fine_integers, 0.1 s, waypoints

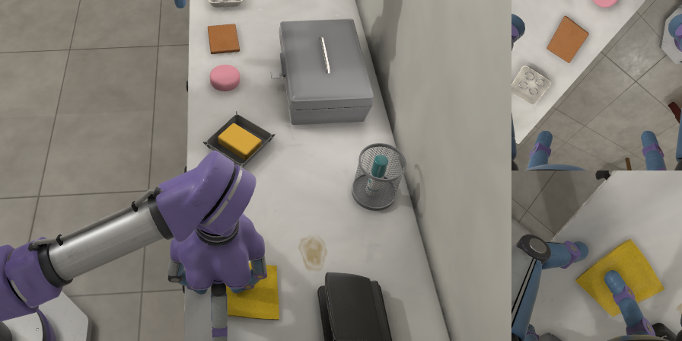R 609 -361 822, -4 1 -100, 96 -28 -4, 36, tips 0 -27 179, 146 0 157, 0 28 180, -146 0 158. L 738 224 1023, 0 0 -100, -36 -93 0, 195, tips 0 110 179, 110 0 179, 0 -110 179, -110 0 179. Camera 536 -744 1650, 20 56 -80, 94 -34 0
60878,-36142,82175,-24877,-18592,426,3573,0,-2733,17903,14629,-3,15735,-31,2800,17950,-14576,-4,15786,73815,22406,102304,30891,-5701,12,19540,0,10978,17881,10986,-3,17877,-1,-10986,17877,-10986,-1,17877

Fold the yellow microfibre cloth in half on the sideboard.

58838,-35554,82005,-24870,-18556,464,3681,0,-2730,17940,14597,-4,15700,25,2904,18033,-14611,-5,15760,73822,22416,102292,30897,-5704,7,19540,0,10979,17881,10987,-3,17877,-1,-10987,17877,-10987,-1,17877
